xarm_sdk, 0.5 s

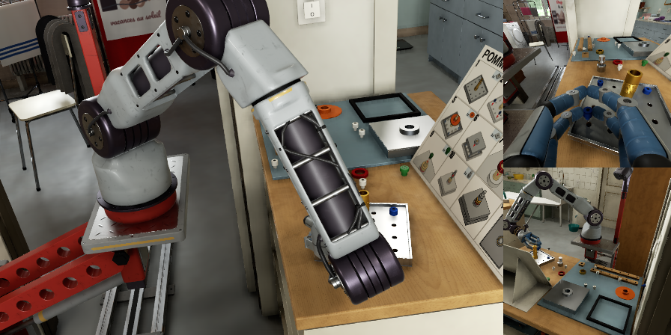R 659 -224 62, -1 93 -37, 100 1 0, 0, tips 18 -6 146, 18 7 146, -18 15 147, -18 -13 146. Base. Camera 519 -952 600, 2 87 -48, 99 -8 -11
arm.set_servo_cartesian([658.6, -224.3, 62.2, -179.2, -68.2, 89.7])
arm.set_gripper_position(0)
arm.move_thumb(18.4, -6.1, 146.1)
arm.move_index(18.4, 6.9, 146.1)
arm.move_middle(-18.4, 14.7, 146.5)
arm.move_ring(-18.4, -13.3, 146.2)
base.move(0.0, 0.0, 0.0)

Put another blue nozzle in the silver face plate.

arm.set_servo_cartesian([660.7, -228.4, 47.2, -179.2, -68.3, 89.6])
arm.move_thumb(18.3, -3.7, 145.2)
arm.move_index(18.4, 3.3, 144.0)
arm.move_middle(-18.4, 9.4, 144.6)
arm.move_ring(-18.4, -8.1, 144.3)
base.move(0.0, 0.1, 0.0)
